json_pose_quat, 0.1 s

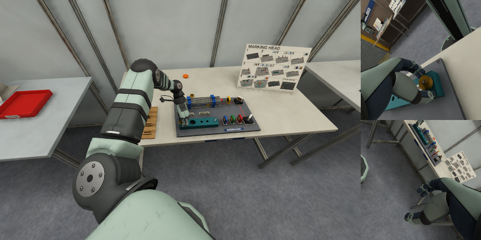R 322 -484 183, 0 0 -100, 57 82 0, 51, tips 12 8 104, 20 71 105, 5 71 105, -8 34 56. L 467 338 58, 0 0 -100, 39 92 0, 42, tips 13 -12 104, 20 -66 105, 5 -66 105, -8 -34 55. Base. Head 40 52. Camera 112 49 654, 47 40 -79, 64 -76 0
{"right": {"position": [0.322, -0.484, 0.183], "rotation": [0.001, 0.301, 0.953, 0.001], "gripper": 0.051, "thumb": [0.012, 0.008, 0.104], "index": [0.020, 0.071, 0.105], "middle": [0.005, 0.071, 0.105], "ring": [-0.008, 0.034, 0.056]}, "left": {"position": [0.467, 0.338, 0.058], "rotation": [0.001, -0.198, -0.980, -0.001], "gripper": 0.042, "thumb": [0.013, -0.012, 0.104], "index": [0.020, -0.066, 0.105], "middle": [0.005, -0.066, 0.105], "ring": [-0.008, -0.034, 0.055]}, "base": [0.000, 0.000, 0.000], "head": [0.700, 0.901]}

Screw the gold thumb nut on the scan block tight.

{"right": {"rotation": [0.002, 0.302, 0.953, 0.000], "thumb": [0.012, 0.007, 0.105]}, "left": {"position": [0.466, 0.337, 0.058], "rotation": [0.001, 0.054, -0.999, -0.001], "ring": [-0.008, -0.033, 0.055]}}
